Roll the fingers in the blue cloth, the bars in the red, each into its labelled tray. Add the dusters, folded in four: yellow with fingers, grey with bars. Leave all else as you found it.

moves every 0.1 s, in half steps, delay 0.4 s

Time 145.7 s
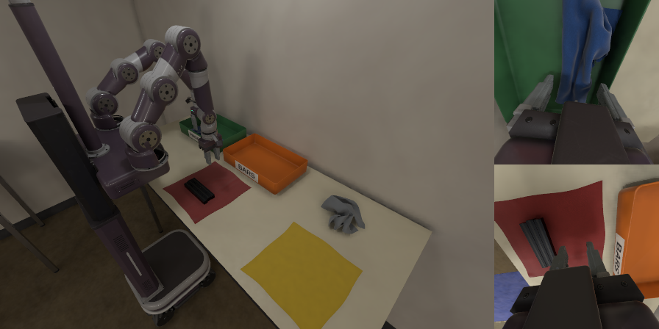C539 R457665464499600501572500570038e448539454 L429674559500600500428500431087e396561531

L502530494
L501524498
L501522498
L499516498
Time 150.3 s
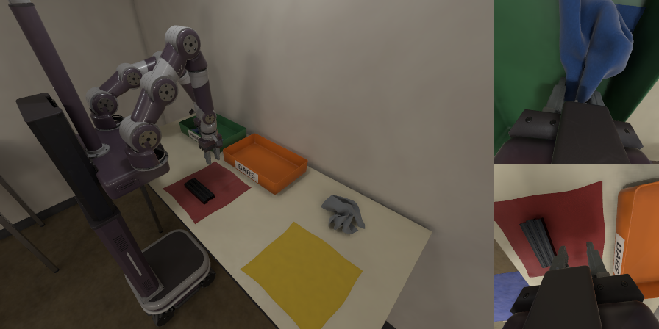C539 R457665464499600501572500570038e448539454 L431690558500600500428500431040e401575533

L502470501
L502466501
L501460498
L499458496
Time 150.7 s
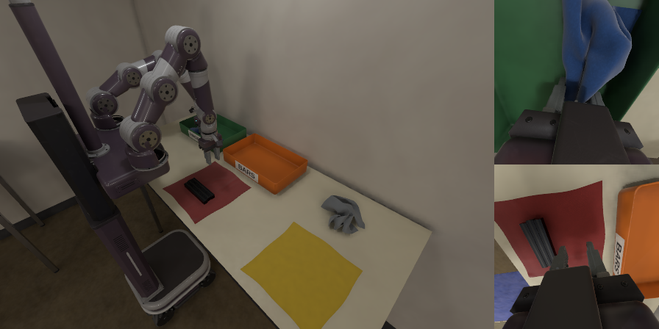C539 R457665464499600501572500570038e448539454 L432687558500600500428500431040e401573532

L499454496
L501450498
L501448496
L499448496
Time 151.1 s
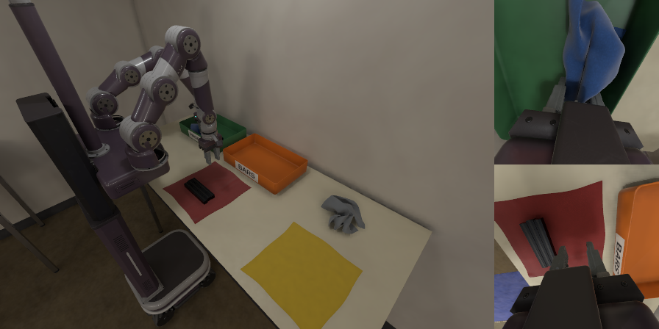C539 R457665464499600501572500570038e448539454 L432680558500600500428500431040e400568531

L499452496
L501456496
L500460492
L497460489
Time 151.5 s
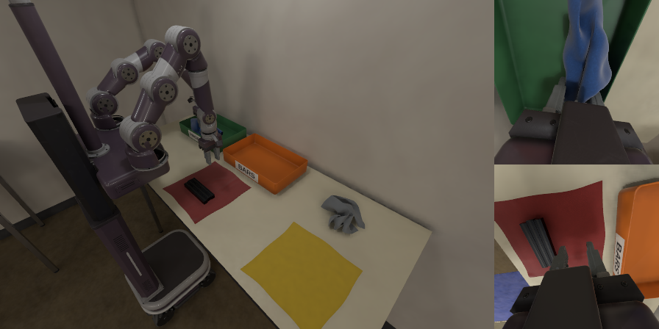C539 R457665464499600501572500570038e448539454 L432670558500600500428500431040e397561529

L492460483
L486462475
L486466469
L486472467
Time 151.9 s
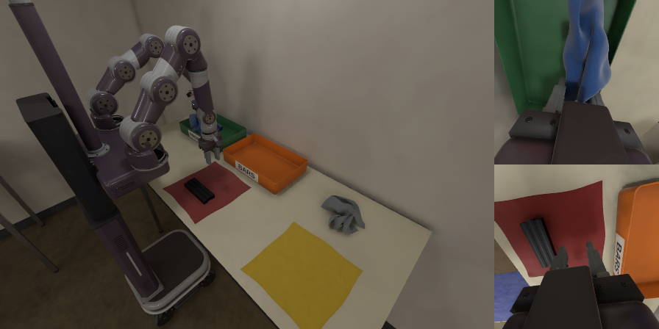C539 R457665464499600501572500570038e448539454 L433661556500600500428500431040e394554525

L487478465
L488484461
L488490461
L488494461
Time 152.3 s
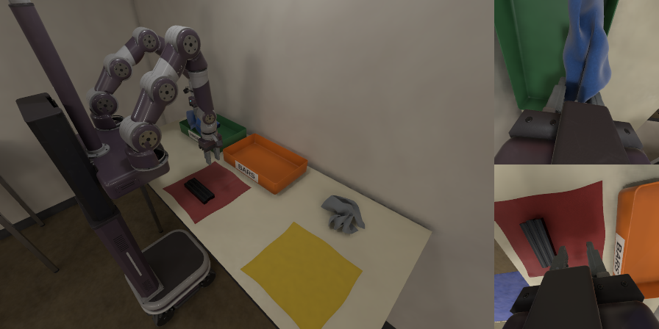C539 R457665464499600501572500570038e448539454 L430655552500600500428500431040e392549522

L488496461
L490496460
L491496456
L490498454
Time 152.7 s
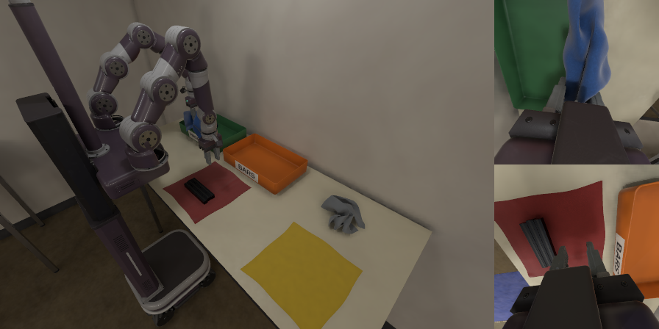C539 R457666464499600501572500570038e448539454 L428652544500600500428500431040e390544517

L490496452
L491496450
L492496446
L490498444
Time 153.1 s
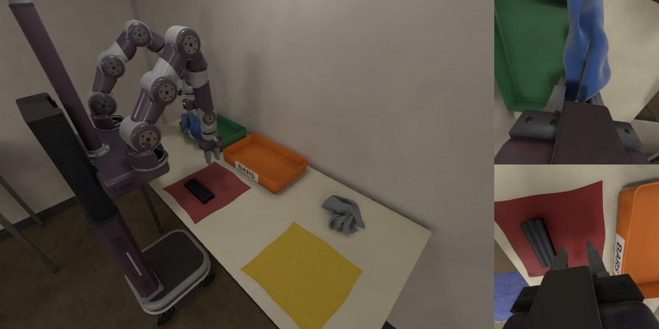C539 R457666464499600501572500570038e448539454 L426652536500600500428500431040e389541513

L490498444
L491498442
L491496440
L492496436
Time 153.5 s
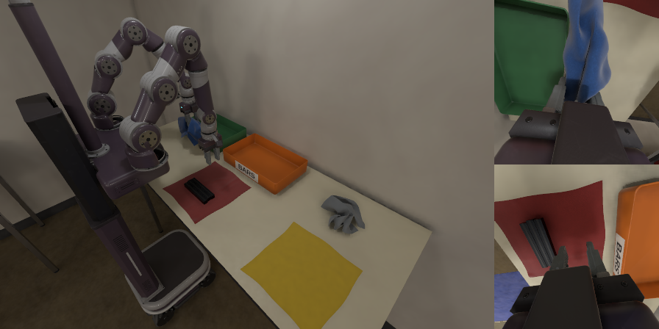C539 R457666464499600501572500570038e448540454 L425652525500600500428500431040e389538507

L493498434
L493498434
L495498457
hold
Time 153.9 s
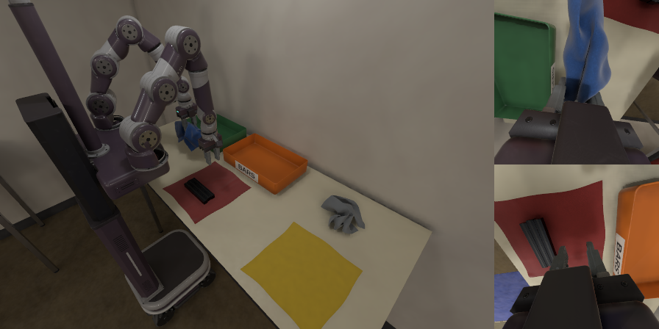C539 R457666464499600501572500570038e448540454 L423652511500600500428500431040e388536499

L498498499
hold
hold
hold
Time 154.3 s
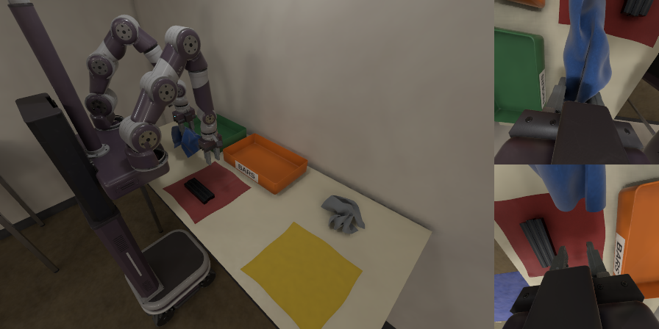C539 R457666463499600501572500570038e448540454 L423652502500600500428500431040e388535494

hold
hold
B499501500
B497502500
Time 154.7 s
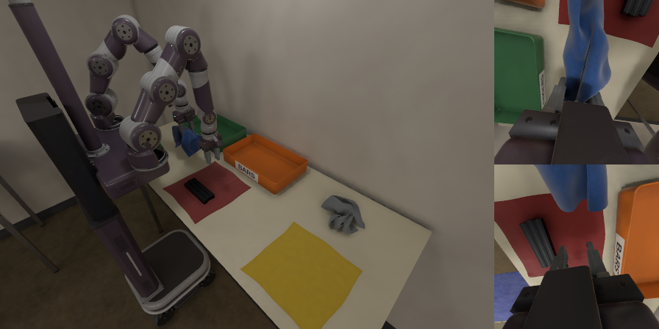C539 R457666464499600501572500570038e448540454 L423653502500600500428500431040e388535494

B496502500
B494503500
B493504500
B492505499
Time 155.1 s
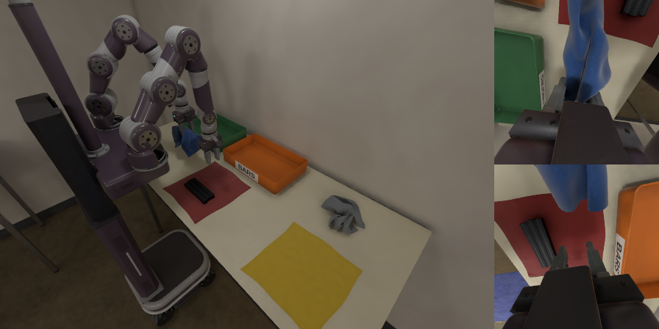C539 R457666464499600501572500570038e448540454 L423653502500600500428500431040e388535494

B492505499
B491505500
B491505500
B491506500
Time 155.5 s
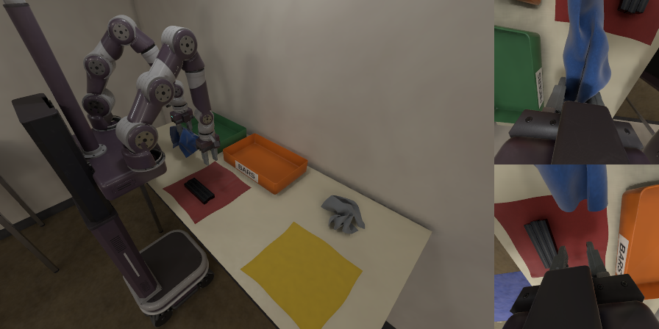C539 R454665463499600501572500570038e445539453 L420652501500600500428500431040e385535493

B491506500
B492505500
B493504499
B494504499
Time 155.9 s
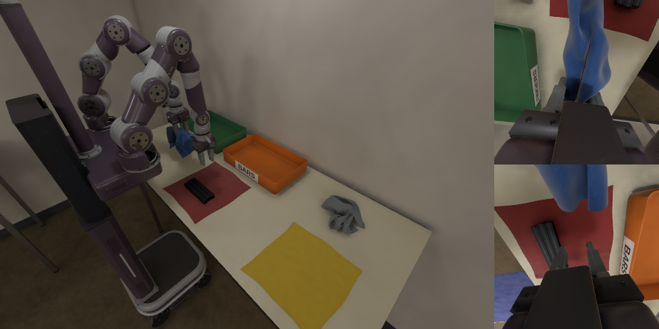C539 R450666462499600501572500570038e441540452 L416653500500600500427500431040e381535493

B494503500
B495503500
hold
B499501500
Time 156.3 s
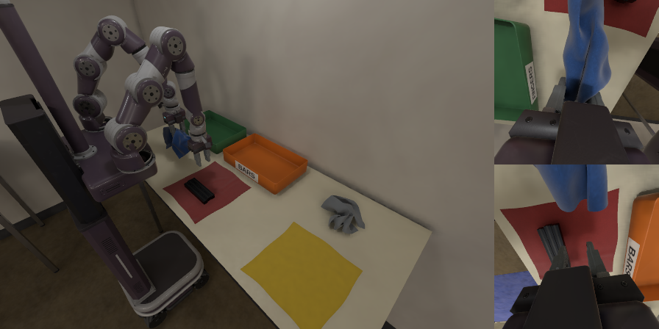C539 R446665461499600501572500570038e438540451 L412652500500600500427500431040e378535492

hold
B498501500
B497502500
L495496497 B495503500
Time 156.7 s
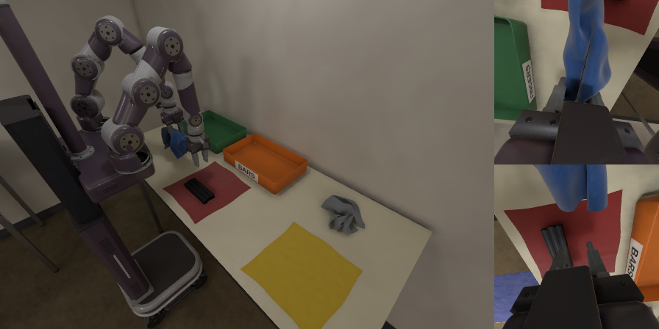C539 R444665460499600501572500570038e435540451 L410652499500600500427500431040e375535491

B494503500
B493504499
B493504499
B492505500
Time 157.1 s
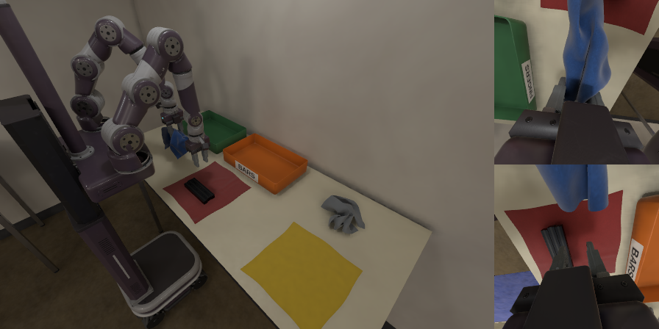C539 R443666460499600501572500570038e434540451 L409653499500600500427500431040e375535491

B491505500
B490506500
B491506500
B491505500
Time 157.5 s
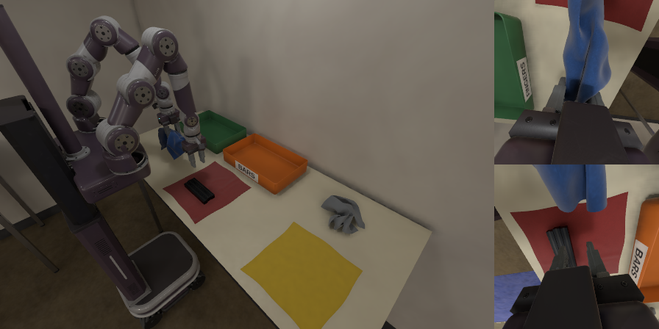C539 R440665459499600501572500569038e432540450 L406652498500600500427500431040e372535490

B492505499
B493504499
B494504500
B494503500
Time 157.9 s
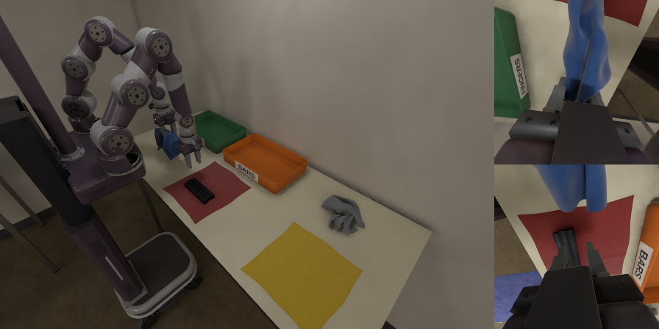C539 R435665458499600501572500569038e427539449 L401652497500600500427500431040e367535489

B496503500
B497502500
hold
hold
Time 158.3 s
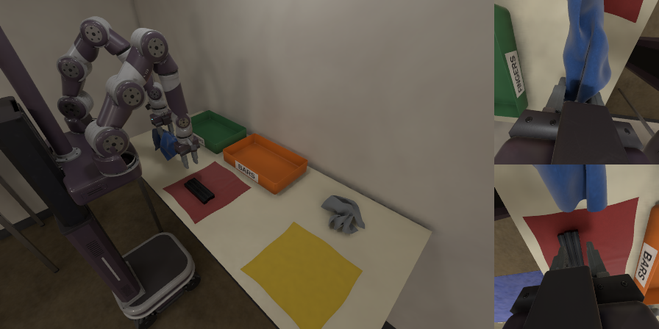C539 R432666457499600501572500569038e423540448 L398653496500600500427500431040e363535488

B499501500
B497502500
B495503500
B494503499
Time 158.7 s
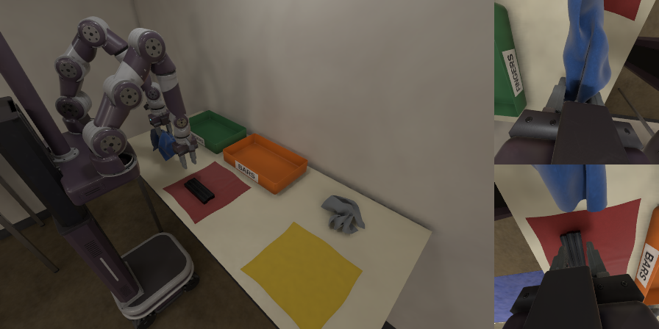C539 R431666457499600501572500569038e422540448 L397653496500600500427500431040e362535488

B493504499
B492505500
B491505500
B491505500
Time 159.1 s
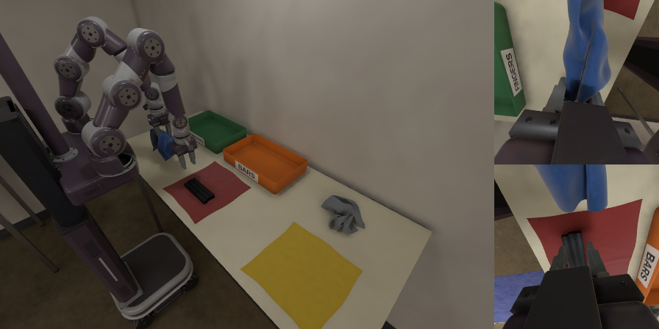C539 R429666457499600501572500569038e421539447 L395653495500600500427500431040e361535488

B491505500
B491506500
B491505499
B492505499
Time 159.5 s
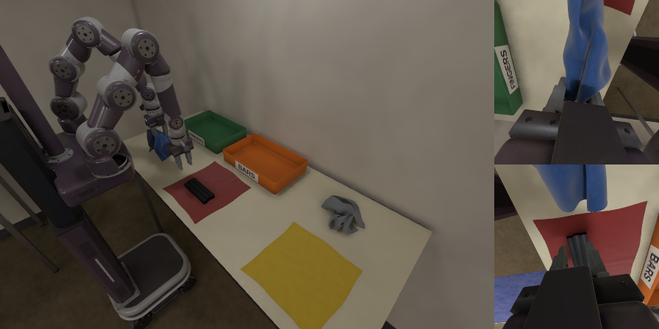C539 R426666456499600501572500569038e417540446 L392653494500600500427500432040e357535487

B493504500
B494504500
B494503500
B495503500
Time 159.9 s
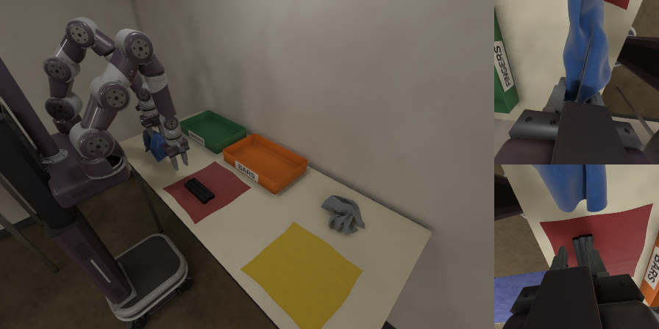C539 R421665455499600501572500569038e413540445 L387652493500600500427500432040e353535486

hold
hold
B499501500
B497502500
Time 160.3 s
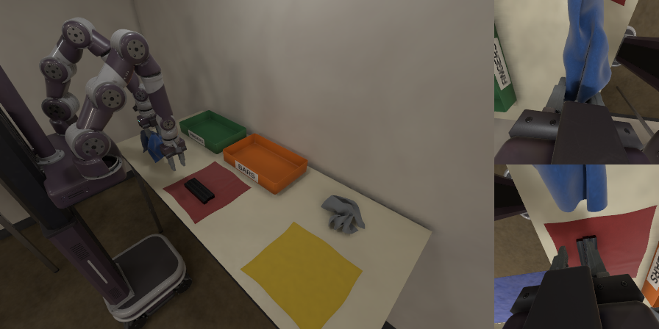C539 R418666454499600501572500569038e410540444 L384653493500600500427500432040e350535485

B495503499
B494503499
B493504500
B492505500
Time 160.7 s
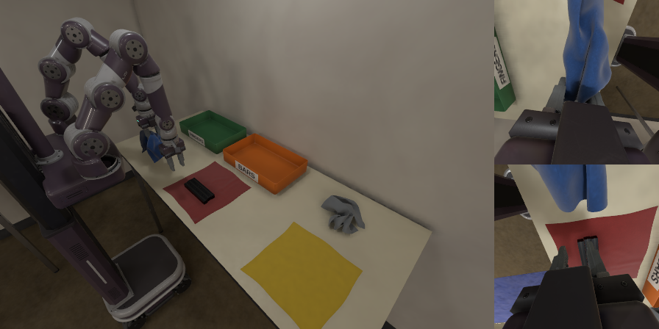C539 R418666454499600501572500569038e409540444 L384653493500600500427499432040e349535485

B492505500
B492505500
B494504500
B496503499
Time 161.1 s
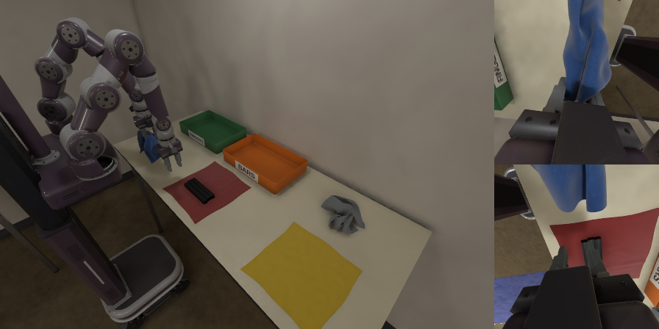C539 R414665453499600501572500569038e406539443 L381652491500600500427500432040e346535484

B498501500
hold
hold
hold
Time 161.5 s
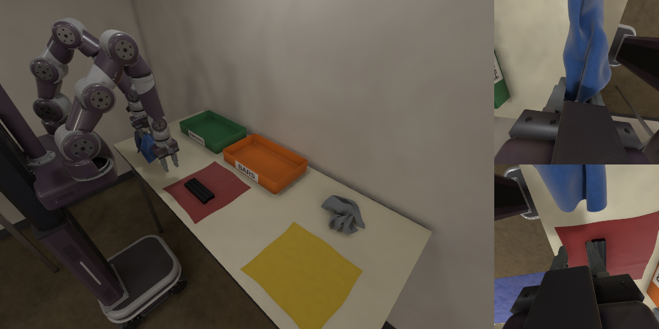C539 R411665452499600501572500569038e403540443 L377652491500600500427500432040e343535483

hold
hold
hold
hold
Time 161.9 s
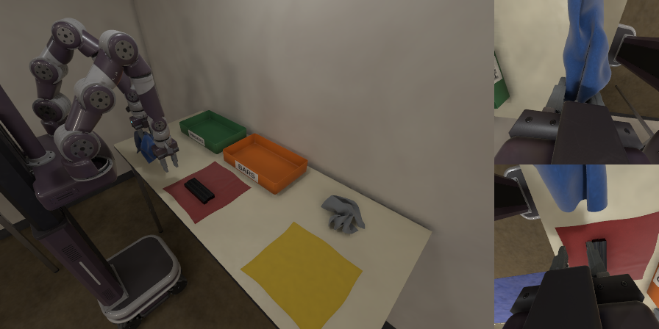C539 R411666452499600501572500569038e402540443 L377653491500600500427500432040e342535483

hold
hold
hold
hold
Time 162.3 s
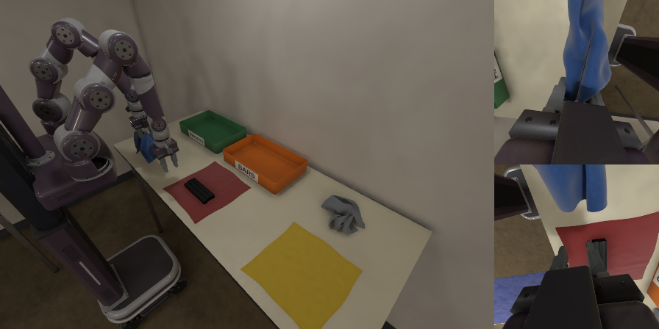C539 R411665452499600501572500569038e402540443 L377652491500600500427500432040e342535483

hold
hold
hold
hold
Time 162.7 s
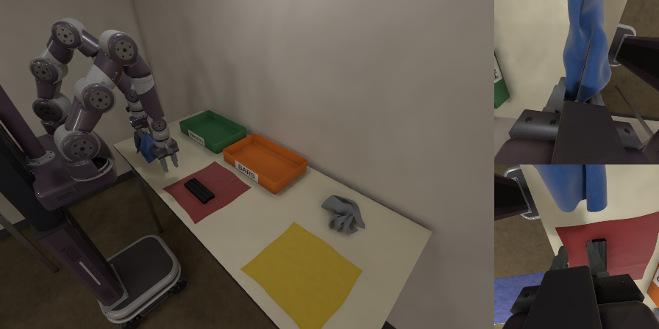C539 R411666452499600501572500569038e402540443 L377653491500600500427500432040e342535483

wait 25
L487516494497500503500
L476532489492498508500
L471540486491498510500
L475538487492500508500
L476540489492500508500
L479542492489498510500
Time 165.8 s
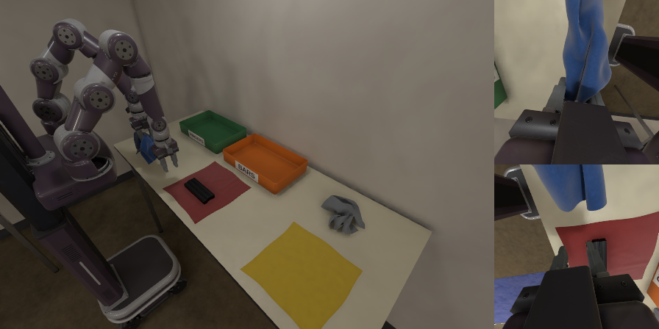C539 R411665452499600501572500569038e402540443 L375655490498600498427497432040e343536483

L483542495492498508500
L488542499492500506500
L490540497494500507500
L491538495494500507500
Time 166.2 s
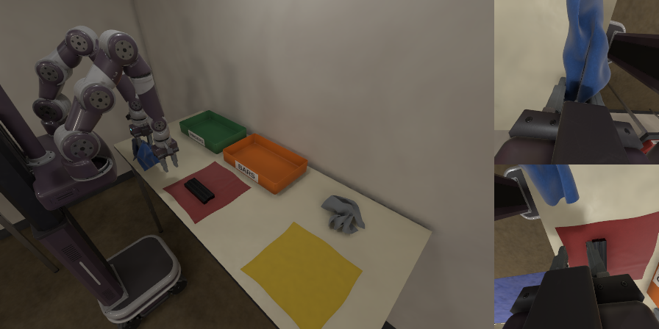C539 R411665452499600501572500569038e402540443 L371664488491599492428488432040e349542486

L491534495495500505500
L494530498495500505500
L501526504498500499500
L509524513503500495500
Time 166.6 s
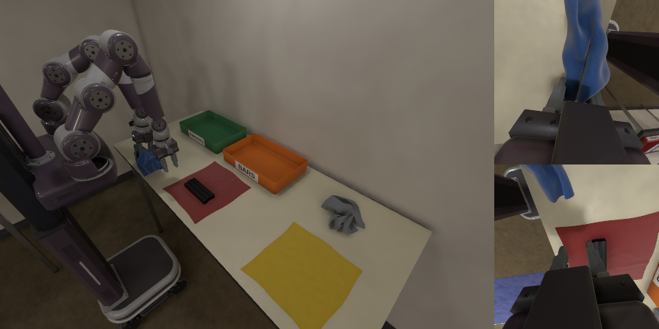C539 R411666452499600501572500569038e402539443 L368675487484598486430479432040e357552490

L517520521506500493500
L524518527506500493500
L527516530506500491500
L527514530508500492500
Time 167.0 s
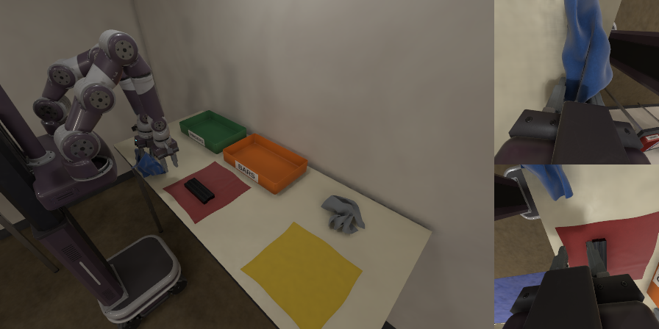C539 R411666452499600501572500569038e402539443 L369681488484597484430478433040e360558492

L526510528508500492500
L526510526509500490500
L525508523509500490500
L523506521509500490500
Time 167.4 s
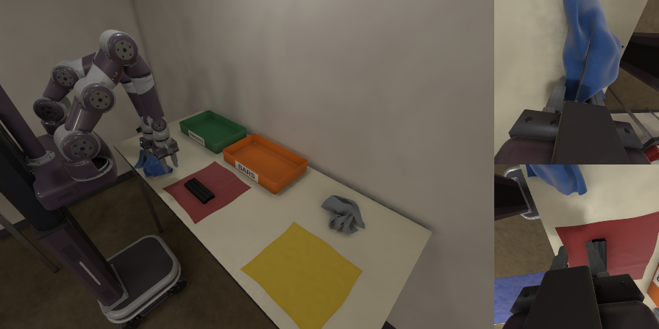C539 R411666452499600501572500569038e402539443 L374685493488599488429483432040e362561494

L520506520511500490500
L516506517511500490500
L511504511506500493500
L508502508
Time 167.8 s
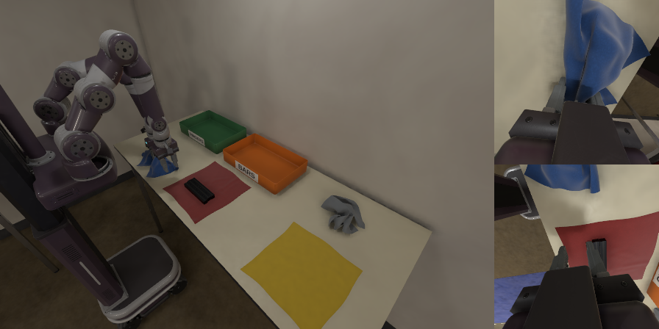C539 R411665452499600501572500569038e402539443 L380687500495600495428493431040e363564495

L505502505
L503502503
hold
hold
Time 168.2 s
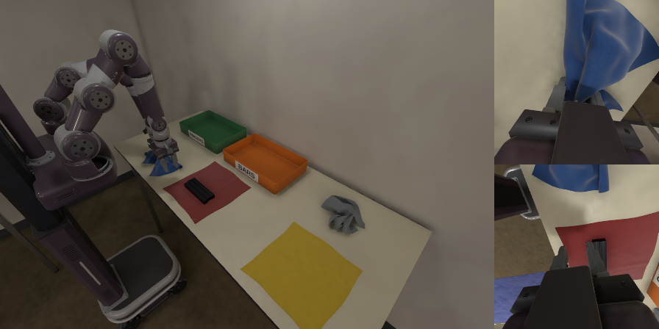C539 R411665452499600501572500569038e402539443 L383689502500600500428500431040e364565495

hold
L498500499501500498492
hold
L498500499500500500526
hold
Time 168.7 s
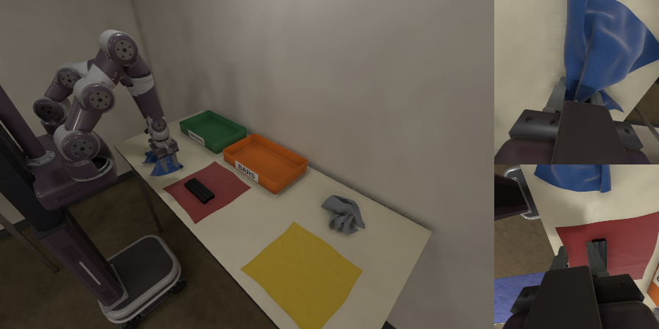C539 R411665452499600501572500569038e402539443 L384689503500600500428500431040e364565496

L498498499
hold
L498490499500500500508
L498478499
